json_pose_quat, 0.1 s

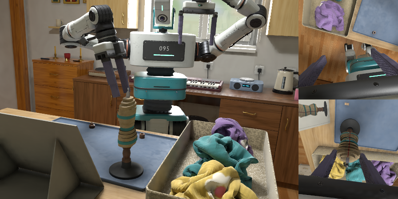R 585 -195 297, 14 28 -95, -90 44 0, 66. L 280 120 455, 0 0 -100, 0 -100 0, 128. Base. Camera 1514 -179 514, -96 8 -25, 7 100 4
{"right": {"position": [0.585, -0.195, 0.297], "rotation": [0.135, -0.523, 0.838, 0.082], "gripper": 0.066}, "left": {"position": [0.280, 0.120, 0.455], "rotation": [0.001, 1.000, 0.000, 0.000], "gripper": 0.128}, "base": [0.000, 0.000, 0.000]}

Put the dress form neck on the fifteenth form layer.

{"right": {"position": [0.578, -0.209, 0.302], "rotation": [0.133, -0.523, 0.838, 0.083]}}
